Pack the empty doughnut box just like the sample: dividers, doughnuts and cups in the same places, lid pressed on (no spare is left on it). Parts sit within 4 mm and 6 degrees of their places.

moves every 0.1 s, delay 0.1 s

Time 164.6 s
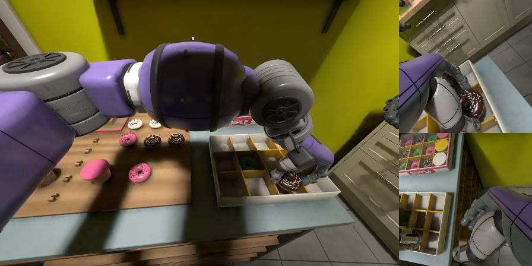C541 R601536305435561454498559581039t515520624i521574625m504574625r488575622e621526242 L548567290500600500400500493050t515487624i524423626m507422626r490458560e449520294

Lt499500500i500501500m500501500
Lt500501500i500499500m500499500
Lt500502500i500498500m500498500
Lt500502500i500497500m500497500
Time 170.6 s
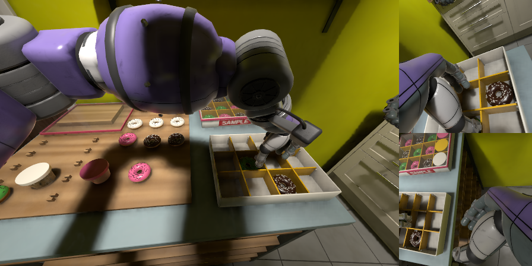C541 R602535305435561454498559581039t515520624i521574625m504574625r488575622e621526242 L536561301500600500411500454057t515489624i524417625m506417625r490460566e438511292

L474499513500484501500
L474499513500484501500t500502500i500499500m500499500
L475499513500484500500
L475500512500485500500i500498500m500498500e484494494
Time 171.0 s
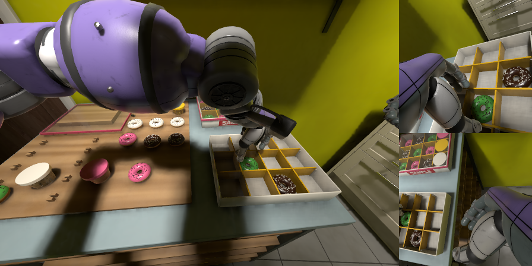C541 R602535305435561454498559581039t515520624i521574625m504574625r488575622e621526242 L525560307500600500424500434060t515490624i524416625m506416625r490460566e430510290

L474500512500485501500i500499500m500499500
L474500513500485501500t500501500i500499500m500499500
L473500513500484500500i500499500m500499500
L474499513500484500500t500502500
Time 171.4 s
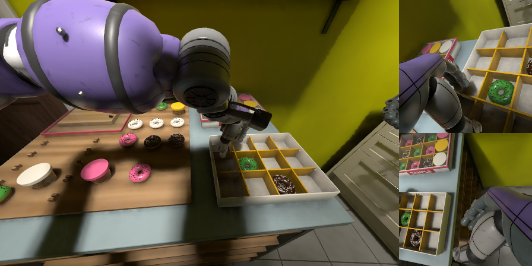C541 R601536305435561454498559581039t515520624i521574625m504574625r488575622e621526242 L514561312500600500441500419062t515491624i524415625m506415625r490460566e423509287

L475499512500485501500i500499500m500499500
L475500512500485501500i500499500m500498500e489494493
L474500512500484500500i500499500
L474500512500484500500t500501500i500498500
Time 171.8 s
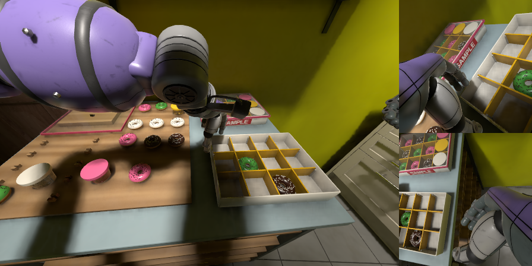C541 R602535305435561454498559581039t515520624i521574625m504574625r488575622e621526243 L503560317500600500462500408065t515493624i524414625m506413625r490460566e417506284

L474499513501485501500
L474500514500485501500t500502500m500499500
L474499514500484500500
L473499513500484500500t500502500i500499500m500498500
